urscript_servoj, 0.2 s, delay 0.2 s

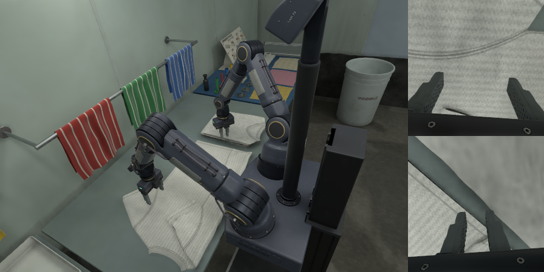R joints 12 36 -14 109 -21 30 34, 412 -349 894, 0 0 -100, -63 -78 0, 23. L joints -10 53 -10 90 -19 40 18, 519 160 890, 0 0 -100, -3 -100 0, 81. Torso joints 592. Base. Camera -115 640 1772, 44 -65 -61, -87 -48 -11
servoj([0.2067, 0.6208, -0.2466, 1.8981, -0.3635, 0.5211, 0.5858]) # right
rq_move(201) # right
servoj([-0.1787, 0.9216, -0.1699, 1.5744, -0.3358, 0.7057, 0.3074]) # left
rq_move(68) # left
set_torso([0.592])
set_base([0.000, 0.000, 0.0000])

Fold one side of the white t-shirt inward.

servoj([0.2419, 0.6507, -0.1738, 1.8413, -0.4182, 0.5625, 0.3994]) # right
rq_move(177) # right
servoj([-0.1313, 0.9492, -0.1192, 1.4973, -0.3764, 0.7561, 0.1417]) # left
rq_move(183) # left
